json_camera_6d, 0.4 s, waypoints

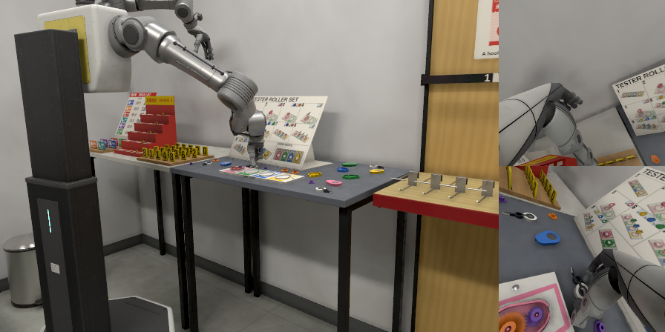R 16 1 1742, 0 98 20, 5 -20 98, 22, tips 15 24 122, 17 76 124, 7 47 80, -11 44 71. L -222 -530 1933, 2 98 19, -51 18 -84, 104, tips 9 10 133, 25 -112 135, 7 -113 135, -11 -113 131. Base. Camera 1196, -3 -98 -19
{"right": {"position": [0.016, 0.001, 1.742], "rotation": [-0.999, -0.009, 0.053, 0.054, -0.197, 0.979], "gripper": 0.022, "thumb": [0.015, 0.024, 0.122], "index": [0.017, 0.076, 0.124], "middle": [0.007, 0.047, 0.080], "ring": [-0.011, 0.044, 0.071]}, "left": {"position": [-0.222, -0.530, 1.933], "rotation": [0.859, 0.078, -0.505, -0.511, 0.178, -0.841], "gripper": 0.104, "thumb": [0.009, 0.010, 0.133], "index": [0.025, -0.112, 0.135], "middle": [0.007, -0.113, 0.135], "ring": [-0.011, -0.113, 0.131]}, "base": [0.000, 0.000, 0.000]}

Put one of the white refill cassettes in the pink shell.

{"right": {"position": [0.016, 0.001, 1.742], "rotation": [-0.999, -0.009, 0.053, 0.054, -0.196, 0.979], "gripper": 0.012, "thumb": [0.016, 0.030, 0.122], "index": [0.018, 0.069, 0.124], "middle": [0.007, 0.047, 0.080], "ring": [-0.011, 0.044, 0.071]}, "left": {"position": [-0.222, -0.530, 1.933], "rotation": [0.859, 0.077, -0.506, -0.511, 0.179, -0.841], "gripper": 0.104, "thumb": [0.009, 0.010, 0.133], "index": [0.025, -0.112, 0.135], "middle": [0.007, -0.113, 0.135], "ring": [-0.011, -0.113, 0.131]}, "base": [0.000, 0.000, 0.000]}
